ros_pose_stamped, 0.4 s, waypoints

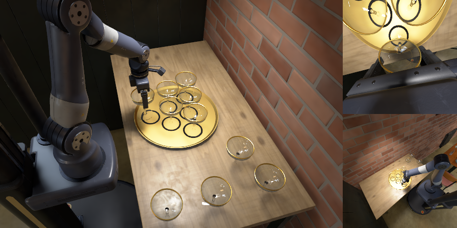R 333 224 141, 0 -1 -100, -2 -100 1, 101. Base. Camera 235 -555 888, 18 64 -74, 96 -28 -1
pose: {position: {x: 0.3326, y: 0.2235, z: 0.1405}, orientation: {x: 1.000, y: -0.009, z: -0.002, w: 0.004}}
gripper: {position: 0.1007}
base: {forward: 0.0000, left: 0.0000, turn_left: 0.000}

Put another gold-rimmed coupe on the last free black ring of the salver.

pose: {position: {x: 0.3417, y: 0.2241, z: 0.1317}, orientation: {x: 1.000, y: -0.009, z: -0.001, w: 0.002}}
gripper: {position: 0.0980}
